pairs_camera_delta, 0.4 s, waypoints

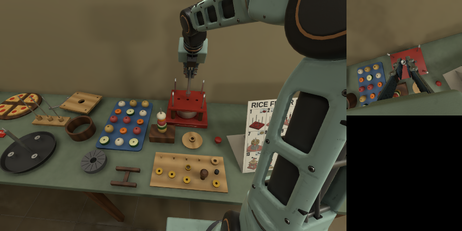R 74 -184 689, 5 26 96, 99 8 -7, 13. Base. Head 4 46. Camera 637, 0 -69 -72

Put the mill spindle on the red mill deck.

position x=+1 y=+13 z=+12 rotation rx=+0.0 ry=+0.0 rz=-0.1 grip=-13 | base forward=+0 left=+0 turn_left=+0.0
